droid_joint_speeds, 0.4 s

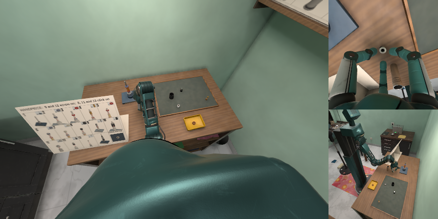R joints 11 23 110 20 -97 157, 524 -45 870, 0 0 -100, -93 -37 0, 34, tips 0 -25 152, 22 13 152, -22 13 153. Torso joints 614. Base. Camera 98 -24 1493, 48 -19 -86, -36 -93 0

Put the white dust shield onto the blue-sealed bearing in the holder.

[0.00, -0.05, -0.07, 0.00, 0.11, -0.04, 0.77, 0.000, 0.000, 0.000, 0.000, 0.000, 0.000, 0.000, 0.000, 0.000, 0.000, 0.000, 0.000, 0.000]
